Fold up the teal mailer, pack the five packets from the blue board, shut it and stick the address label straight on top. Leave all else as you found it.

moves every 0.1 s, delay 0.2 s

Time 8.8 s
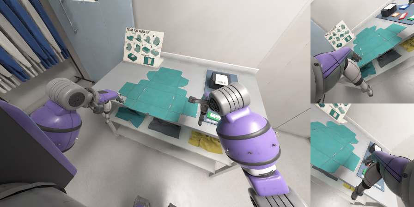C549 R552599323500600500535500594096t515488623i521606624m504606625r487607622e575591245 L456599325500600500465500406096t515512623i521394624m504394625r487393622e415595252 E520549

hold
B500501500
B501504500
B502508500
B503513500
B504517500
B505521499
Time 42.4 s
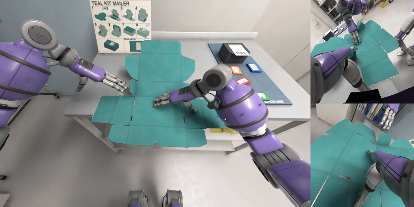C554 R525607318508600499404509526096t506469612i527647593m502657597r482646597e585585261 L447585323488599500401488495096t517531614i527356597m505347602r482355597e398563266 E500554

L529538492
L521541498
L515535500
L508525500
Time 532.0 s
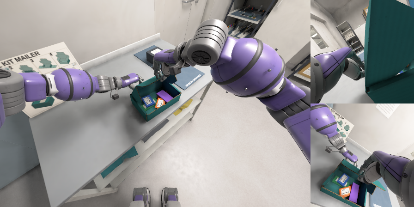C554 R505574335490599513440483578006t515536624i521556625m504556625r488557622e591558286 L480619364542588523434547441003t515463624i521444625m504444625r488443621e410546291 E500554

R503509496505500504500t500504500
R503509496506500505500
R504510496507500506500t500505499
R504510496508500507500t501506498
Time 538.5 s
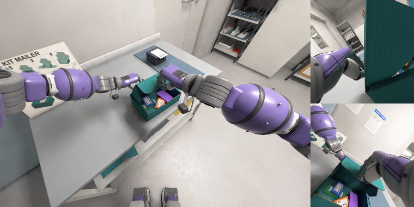C554 R507580333474590534445457572003t515538624i521556625m504556625r488557622e602563273 L480619364542588523434547441003t515463624i521444625m504444625r488443621e410546291 E500554

R498488502493500495500
hold
hold
hold
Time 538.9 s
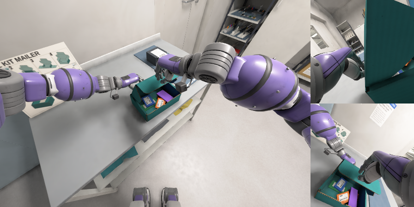C554 R506575334481595524443469576003t515538624i521556625m504556625r488557622e598557280 L480619364542588523434547441003t515463624i521444625m504444625r488443621e410546291 E500554

R497499504500500499500t500494500i500506500m500506500r500506500
R494499508499499499500t500489500i500511500m500512500r500509500
R493499509t500484500i500516501m500514500r500511500
R493499509499500499500t500482500i500517500m500516500r500513500
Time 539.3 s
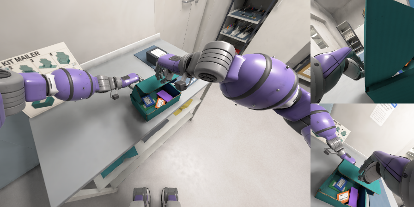C554 R505575335482595524442470576009t515535624i521559625m504559625r488560622e597557282 L480619364542588523434547441003t515463624i521444625m504444625r488443621e410546291 E500554

R493499509t500483500i500516500m500517500r500515500
R493499509499500499500r500513500
R494499510r500509500
R494499510499500500500i500502500r500505500
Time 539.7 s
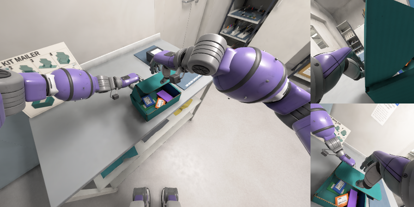C554 R502575339483596522442472576050t515514625i521579625m504579625r488577622e593557285 L480619364542588523434547441003t515463624i521444625m504444625r488443621e410546291 E500554

R493499510499500500500
R493499509499500499500
R494501508
R496503506
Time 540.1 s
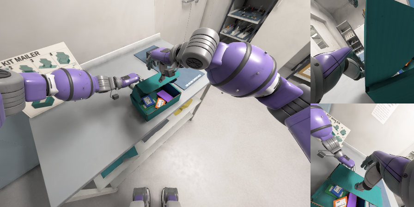C554 R500574343484596521441474577057t515511624i521583625m504583625r488583622e589556289 L480619364542588523434547441003t515463624i521444625m504444625r488443621e410546291 E500554

R498506504
R498508502
R500509500
R501508498501500501500
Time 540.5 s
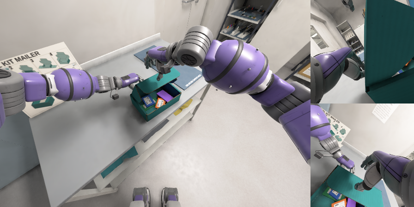C554 R498576345484597520441474577057t515511624i521583625m504583625r488583622e587557289 L480619364542588523434547441003t515463624i521444625m504444625r488443621e410546291 E500554

R502508497
R503508496502500501500
R504509496503500502500
R504510495503500503500
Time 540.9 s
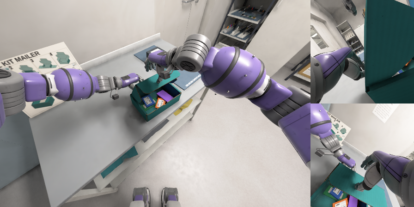C554 R498579345483596521442473576057t515511624i521583625m504583625r488583622e589559287 L480619364542588523434547441003t515463624i521444625m504444625r488443621e410546291 E500554

R504510495504500503500
R504510495504500503500
R504511495505500503500t500499500
R504511495506500504500
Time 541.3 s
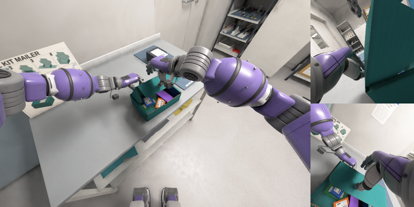C554 R500583343480594527443466575057t515511624i521583625m504583625r488583622e592563282 L480619364542588523434547441003t515463624i521444625m504444625r488443621e410546291 E500554

R504512495506500505500
R503512496507500506500
R502513497508500506500t499500500
R502513497508500506500
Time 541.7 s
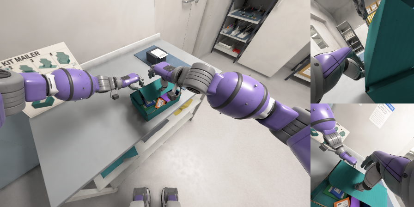C554 R502588341473589535446455571058t515510624i521583625m504583625r488583622e595569274 L480619364542588523434547441003t515463624i521444625m504444625r488443621e410546291 E500554

R502513498509500507500
R501513499509500507500
R500513500509500507500
R500512501509500507500
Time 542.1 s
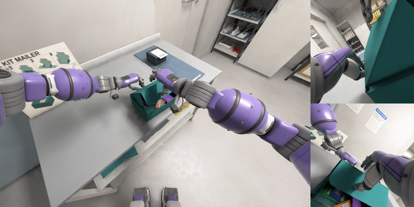C554 R502592340465582545450443565058t515510624i521583625m504583625r488583622e597576265 L480619364542588523434547441003t515463624i521444625m504444625r488443621e410546291 E500554

R500510501506501505500t501500500
R500504501503501502500
Rt501501500
hold
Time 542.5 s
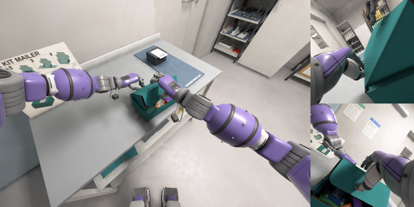C554 R502596340459575553455433559058t514510624i521583625m504583625r488583622e595582258 L480619364542588523434547441003t515463624i521444625m504444625r488443621e410546291 E500554

R499501501500500500500
hold
R500501501 Li501500501
R501505499501500501500
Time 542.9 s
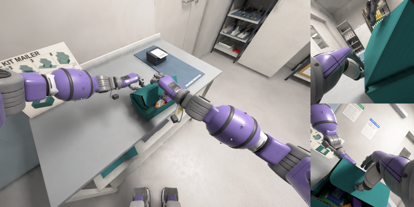C554 R502596340460575553455434559058t515510624i521583625m504583625r488583622e595582258 L480619364542588523434547441003t515463624i521444625m504444625r488443621e410546291 E500554

R502509498503500502500
R503510497503500503500
R503510496503500503500
R503510496504500503500 Li500501499
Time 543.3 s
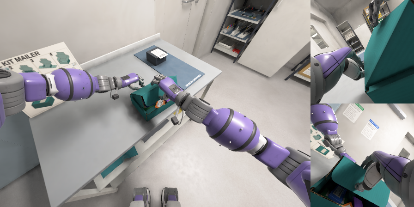C554 R503598339458572555456431558057t515511624i521583625m504583625r488583622e594584254 L480619364542588523434547441004t515463624i521444626m504444625r488443621e410546291 E500554

R503511496504500502500
R502512497503500502500
R502511497503500503500
R502511497503500503500t500499500
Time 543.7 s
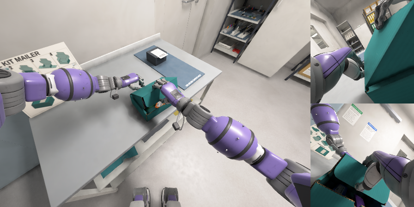C554 R504602338456568558458427554057t515511624i521583625m504583625r488583622e592589248 L480619364542588523434547441003t515463624i521444625m504444625r488443621e410546291 E500554

R502511497503500502500m500499500
R501508498
Ri500499500
Li499501500
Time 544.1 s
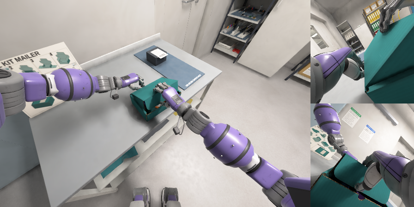C554 R505606336453565560461424551058t515510624i521583625m504584625r488583622e589592242 L480619364542588523434547441003t515463624i521444625m504444625r488443621e410546291 E500554

Rt501500501
Rt500503500r500497500
R500502500t500509500r500492500
R501504499t500507500i500496500m500498500r500495500
R502505498t501522497i499487499m500493499
R502504498t503536491i499479497m500489498r500494499 Li501500499
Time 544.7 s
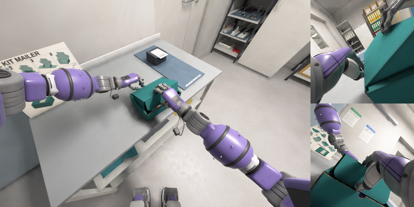C554 R505607336454565560460424551054t515513625i521583625m504583625r487580622e589592241 L480619364542588523434547441003t515463624i520445625m504444625r488443621e410546291 E500554

Rt504537488i499477496m500489497r500494499
Rt503527490i500476494m500487498r500495499 Li501500500
R500501500t500511497i500481496m500488498r500496500
Rt499501501i500486497m500492500
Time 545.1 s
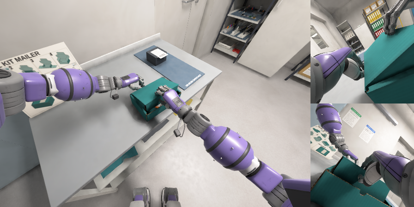C554 R506608335454565560461424551014t517541619i521569624m504570623r488574621e589592240 L480619364542588523434547441003t515463624i521444625m504444625r488443621e410546291 E500554

Rt498497502i500491498m500496500
Rt498494502i500497500m500500501
Rt498492502i500501500m500503501
Rm500502501
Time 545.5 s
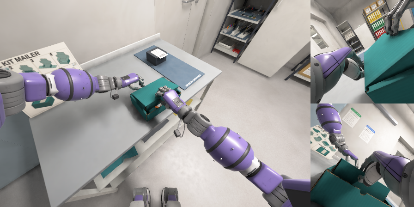C554 R506608335453565560461424551016t516534622i521564624m504566624r487572621e589593240 L479619364542588523434547441003t515463624i521445625m504444625r488443621e410546291 E500554

Rt500497501i500502501 Li500499500
Rt501498501i500502501m500501501
Rt500491501i500506501m500504500r500501500
Rt500490501m500504500
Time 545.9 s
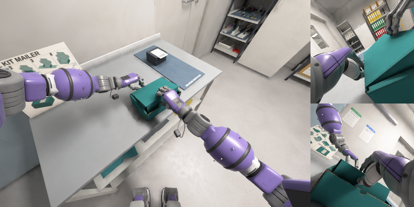C554 R506608335454565560461424552025t515528624i521567625m504569625r487571621e589593240 L479619364542588523434547441003t515463624i521445625m504444625r488443621e410546291 E500554

Rt500490501
Li500499501
hold
hold
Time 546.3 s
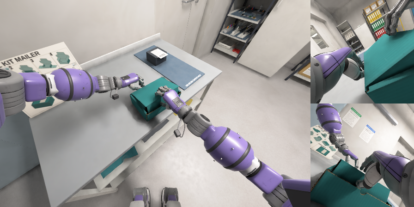C554 R506608335454565560460424552039t515518625i521572625m504572625r487572621e589593240 L480619364542588523434547441003t515463624i521444625m504444625r488443621e410546291 E500554

R500499500494500496500t501500500
R500497499488500491500
R501497499485499489500t501502500e529464543
R502498498485499488500t500503500
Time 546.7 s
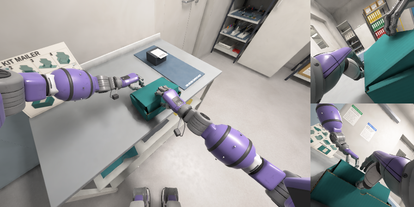C554 R506608335458572555456431557040t515517625i521572625m504572625r487572621e594588246 L480619364542588523434547441003t515463624i521444626m504444625r488443621e410546291 E500554

R502497499485500488500t500503500
R500497500484500488500
R499496501484499488500 Li500500499
R499497501484499488500
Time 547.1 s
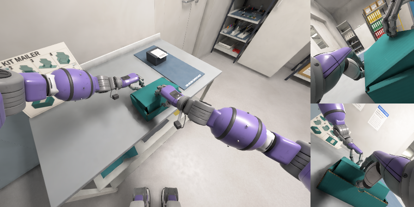C554 R507607334472589537446454570037t515520625i521572625m504573625r487572621e600575263 L480619364542588523434547441004t515463624i521444626m504444625r488443621e410546291 E500554

R498500501485500489500
R499503501486500490500
R499506500488500491500m500498500
R500507500490500492500
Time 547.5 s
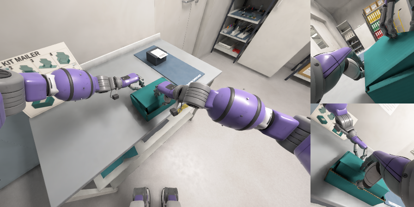C554 R507608334487598516440479577037t516521625i521572625m504573625r487572621e596567275 L480619364542588523434547441003t515463624i521444625m504444625r488443621e410546291 E500554

R500507500493500495500
R500507500496500497500
R500508499498500498500m500498500
R500507499498500499500
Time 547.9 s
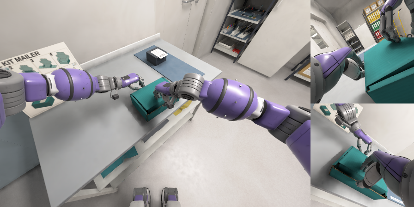C554 R507611333496600506439493579037t516521625i521572625m504573625r487572621e593566279 L480619364542588523434547441003t515463624i521444625m504444625r488443621e410546291 E500554

hold
hold
hold
R501503500502500501500
R502505499505500503500
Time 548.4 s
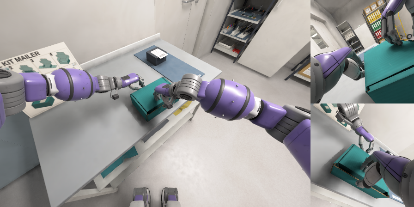C554 R507612333496600504439495579036t516521625i521572625m504571625r487572621e592566279 L480619364542588523434547441003t515463624i521444625m504444625r488443621e410546291 E500554

R503506497507500505500m500501501
R503507497508500507500
R502508498510500508500
R502509499511500508500
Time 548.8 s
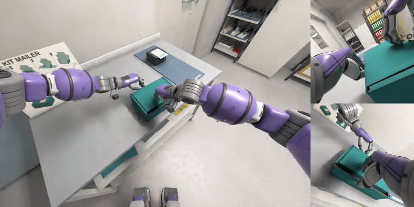C554 R507613333490599512439484578037t516521625i521572625m504572625r487572621e596569274 L480619364542588523434547441003t515463624i521444625m504444625r488443621e410546291 E500554

R502509499511500508500
R502510499510500508500m500502501 Li500500501
R501508499506500505500
Rm500503502
